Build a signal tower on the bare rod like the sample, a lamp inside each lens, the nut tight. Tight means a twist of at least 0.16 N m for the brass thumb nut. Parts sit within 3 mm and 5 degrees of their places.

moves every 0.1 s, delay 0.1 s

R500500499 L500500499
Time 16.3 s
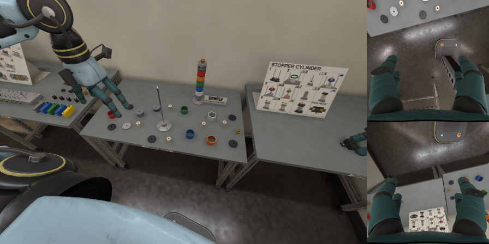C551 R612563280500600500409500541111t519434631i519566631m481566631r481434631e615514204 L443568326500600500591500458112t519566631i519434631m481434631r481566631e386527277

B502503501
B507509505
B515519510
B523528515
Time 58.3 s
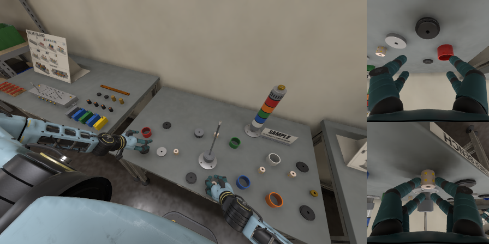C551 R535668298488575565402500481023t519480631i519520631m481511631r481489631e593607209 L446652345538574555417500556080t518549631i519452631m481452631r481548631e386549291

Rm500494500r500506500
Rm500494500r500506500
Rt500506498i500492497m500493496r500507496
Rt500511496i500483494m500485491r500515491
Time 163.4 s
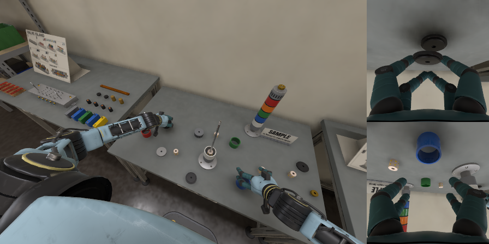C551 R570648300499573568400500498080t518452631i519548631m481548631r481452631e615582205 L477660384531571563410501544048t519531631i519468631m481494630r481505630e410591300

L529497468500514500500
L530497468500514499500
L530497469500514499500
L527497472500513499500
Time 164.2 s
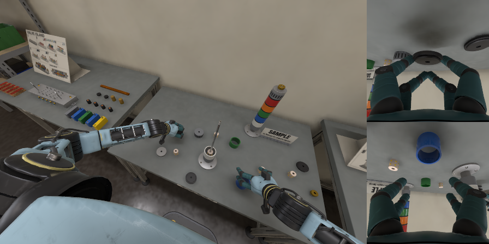C551 R570648300499573568400500498080t518452631i519548631m481548631r481452631e615582205 L494659367547571552425501566048t519531631i519468631m481494630r481505630e409591299

hold
hold
hold
L500496499
L500492499
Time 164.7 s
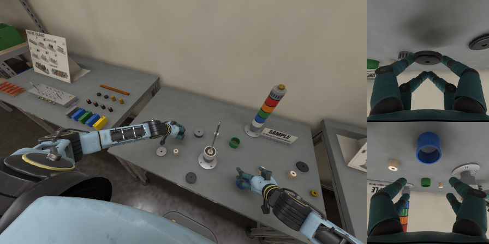C551 R570648300499573568400500498080t518452631i519548631m481548631r481452631e615582205 L495659366548571551426501567048t519531631i519468631m481494630r481505630e409591299

L501484498
L503476496
L507467493500502500500
L510460490500504500500
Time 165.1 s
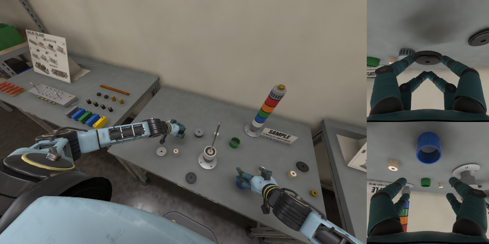C551 R570648300499573568400500498080t518452631i519548631m481548631r481452631e615582205 L495654366548571551426501567048t519531631i519468631m481494630r481505630e407589300

L511456489500506500500
L511455488500507499500
L512455488499507499500
L513455487499508500500
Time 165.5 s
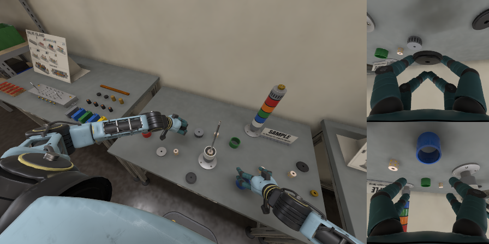C551 R570648300499573568400500498080t518452631i519548631m481548631r481452631e615582205 L499641362550571549430501571048t519531631i519468631m481494630r481505630e405584302

L512455487500508500500
L512455486500508500500
L510455486500508500500
L510454487500508500500
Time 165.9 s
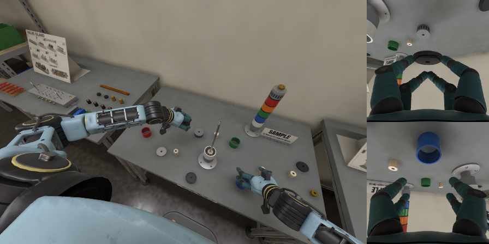C551 R570648300499573568400500498080t518452631i519548631m481548631r481452631e615582205 L503624358555571544437501577048t519531631i519468631m481494630r481505630e403577304

L510454488500508500500
L511453489500508499500
L512453488500508499500
L512453488500507500500
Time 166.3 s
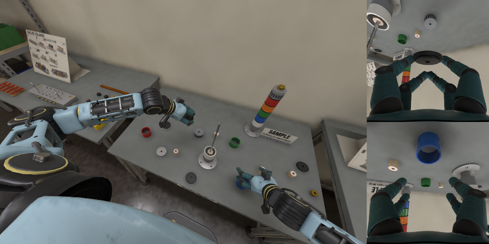C551 R570648300499573568400500498080t518452631i519548631m481548631r481452631e615582205 L507609354558571539444501583048t519531631i519468631m481495630r481505630e403573307

L513453488500507500500t500487498i500522494
L513454488500508500500
L514454487500508500500
L514457485500508500500
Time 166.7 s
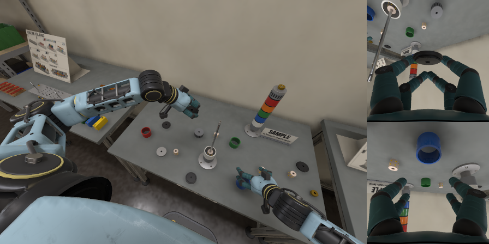C551 R570648300499573568400500498080t518452631i519548631m481548631r481452631e615582205 L511594350561571534451501587048t519532631i519468631m481495630r481505630e406570311

L518462480500507500500
L523470475500507499500
L528480470500505499500
L531490468
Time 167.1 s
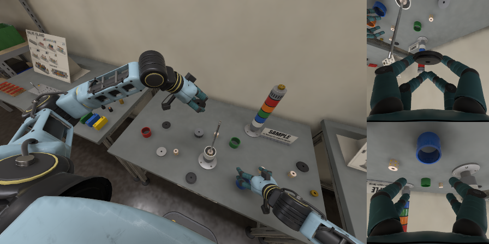C551 R570648300499573568400500498080t518452631i519548631m481548631r481452631e615582205 L518582343564571529458501591048t519532631i519468631m481495630r481505630e413570316

L533497466500502500500
L533501467
L529504470
L522507475
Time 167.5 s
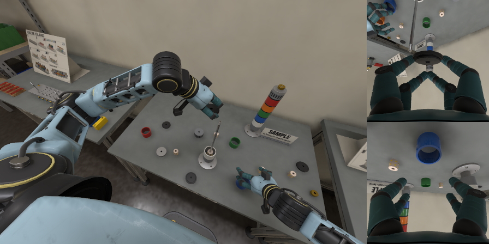C551 R570648300499573568400500498080t518452631i519548631m481548631r481452631e615582205 L528581333564572527460501592048t519532631i519468631m481494630r481505630e424573320

L513509484
L506509492
L502506497
hold
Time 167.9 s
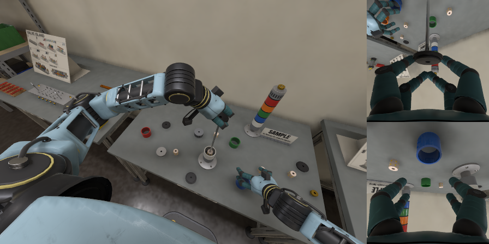C551 R570648300499573568400500498080t518452631i519548631m481548631r481452631e615582205 L533583328564571527460501592048t519532631i519468631m481494630r481505630e428575321

L499501499
hold
hold
hold
hold
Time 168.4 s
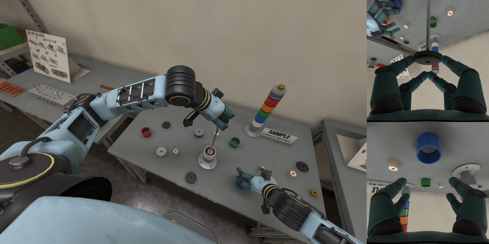C551 R570648300499573568400500498080t518452631i519548631m481548631r481452631e615582205 L533584328565571527460501592048t519532631i519468631m481494630r481505630e428575321

hold
hold
hold
L499500499
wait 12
L500500499
hold
hold
hold
hold
hold
hold
hold
hold
hold
hold
L499500499
L499501499
L499502499
L499503499
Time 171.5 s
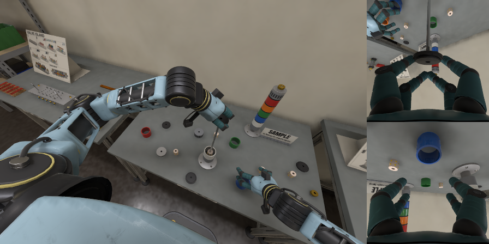C551 R570648300499573568400500498080t518452631i519548631m481548631r481452631e615582205 L533585328565571527460501592048t519532631i519468631m481494630r481505630e428575321

L499504499
L500504499
L500504499
L500503499
